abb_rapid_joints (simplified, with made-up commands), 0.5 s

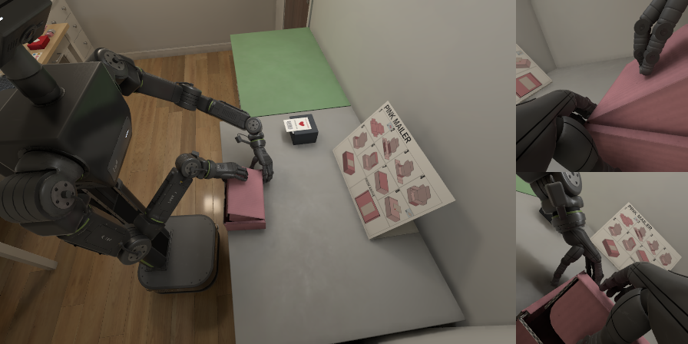R joints 3 4 -48 116 -25 -73 36, 419 43 106, 25 5 -97, 95 20 26, 65, tips 13 2 105, 17 80 107, 3 79 106, -10 78 102, -22 76 91. L joints 34 31 -49 70 103 -52 -43, 506 88 38, -27 -46 -85, -63 75 -20, 74, tips 12 4 104, 17 -84 105, 3 -82 105, -11 -83 102, -23 -81 89. Torso joints 841. Base. Camera 503 -453 867, 1 56 -83, 100 -5 -3
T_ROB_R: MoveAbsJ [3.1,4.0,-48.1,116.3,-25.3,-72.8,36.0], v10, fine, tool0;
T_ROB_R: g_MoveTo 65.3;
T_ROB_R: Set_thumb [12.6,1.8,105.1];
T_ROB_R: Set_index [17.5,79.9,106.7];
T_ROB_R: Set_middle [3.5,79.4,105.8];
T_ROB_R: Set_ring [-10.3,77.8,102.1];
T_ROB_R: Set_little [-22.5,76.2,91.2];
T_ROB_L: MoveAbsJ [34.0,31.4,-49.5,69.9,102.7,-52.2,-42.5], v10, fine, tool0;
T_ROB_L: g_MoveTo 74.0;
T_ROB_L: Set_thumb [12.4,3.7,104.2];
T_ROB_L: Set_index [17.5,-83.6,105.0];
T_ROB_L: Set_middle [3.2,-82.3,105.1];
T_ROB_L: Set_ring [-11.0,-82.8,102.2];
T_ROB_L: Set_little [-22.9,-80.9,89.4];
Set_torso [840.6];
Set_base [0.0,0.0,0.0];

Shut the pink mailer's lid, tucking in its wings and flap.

T_ROB_R: MoveAbsJ [2.7,3.7,-47.6,113.8,-23.7,-72.6,36.1], v40, fine, tool0;
T_ROB_R: g_MoveTo 51.0;
T_ROB_R: Set_thumb [12.6,7.6,105.0];
T_ROB_R: Set_index [17.5,79.0,106.6];
T_ROB_R: Set_middle [3.5,78.4,105.8];
T_ROB_R: Set_ring [-10.3,76.8,102.1];
T_ROB_R: Set_little [-23.5,78.1,90.2];
T_ROB_L: MoveAbsJ [34.0,31.4,-49.3,69.4,103.0,-52.6,-43.2], v10, fine, tool0;
T_ROB_L: g_MoveTo 72.1;
T_ROB_L: Set_thumb [12.5,3.6,104.2];
T_ROB_L: Set_index [19.1,-78.7,106.2];
T_ROB_L: Set_middle [3.3,-83.0,105.0];
T_ROB_L: Set_ring [-11.0,-82.1,102.2];
T_ROB_L: Set_little [-22.9,-83.3,88.0];
